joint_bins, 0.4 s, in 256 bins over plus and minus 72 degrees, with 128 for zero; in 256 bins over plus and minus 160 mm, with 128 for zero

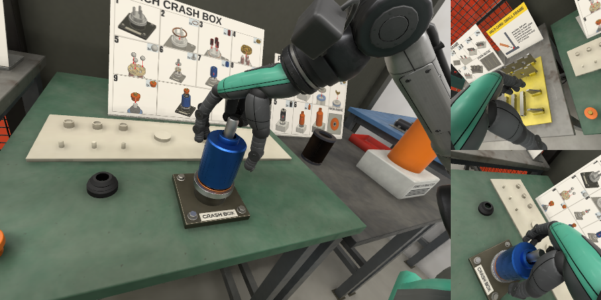R joints 98 90 -34 134 99 -89 33, 435 -271 110, -2 -2 -100, 97 24 -2, 74, tips 15 2 124, 24 91 125, 6 91 125, -10 41 66, -22 40 59. L joints 148 33 -64 99 92 -115 66, 468 83 286, 0 0 -100, -100 0 0, 96, tips 15 12 123, 21 -106 124, 4 -106 125, -13 -107 122, -28 -104 102. Torso joints 61. Base. Head -42 14. Camera 253 -63 269, 56 -65 -51, -61 -74 27

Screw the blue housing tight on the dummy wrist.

122 121 125 104 165 128 42 199 128 128 128 128 128 128 128 128 128 128 128 128 128 127 129 128 128 128 128 128 128 128 255 128 128 128 128 128 128 128 128 128 128 128 128 128 128 128 128 128 128 128 128 128
